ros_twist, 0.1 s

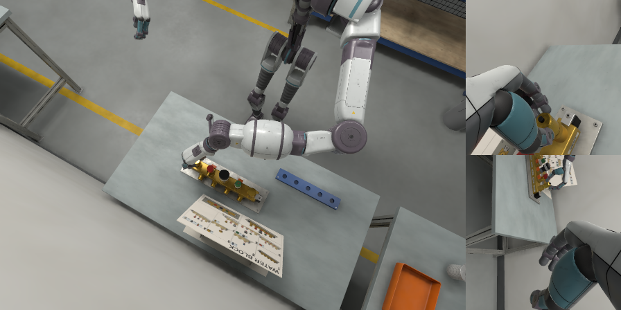R 417 -596 267, 40 -29 -87, 58 82 -1, 48, tips 22 24 153, 30 92 155, 6 92 154. L 747 -32 138, 0 0 -100, -88 48 0, 24, tips 22 -36 153, 34 -81 154, 9 -81 154. Camera 925 260 1219, -26 -15 -95, -56 83 2

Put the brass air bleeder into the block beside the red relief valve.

right_twist: {linear: {x: 0.000, y: 0.000, z: 0.000}, angular: {x: 0.00, y: 0.00, z: 0.00}}
right_gripper: {position: 0.048}
right_thumb: {thumb_x: 0.000, thumb_y: 0.000, thumb_z: 0.000}
right_index: {index_x: 0.000, index_y: 0.000, index_z: 0.000}
right_middle: {middle_x: 0.000, middle_y: 0.000, middle_z: 0.000}
left_twist: {linear: {x: -0.006, y: 0.007, z: -0.017}, angular: {x: 0.00, y: 0.00, z: 0.00}}
left_gripper: {position: 0.009}
left_thumb: {thumb_x: 0.000, thumb_y: 0.000, thumb_z: 0.000}
left_index: {index_x: 0.000, index_y: 0.000, index_z: 0.000}
left_middle: {middle_x: 0.000, middle_y: 0.000, middle_z: 0.000}
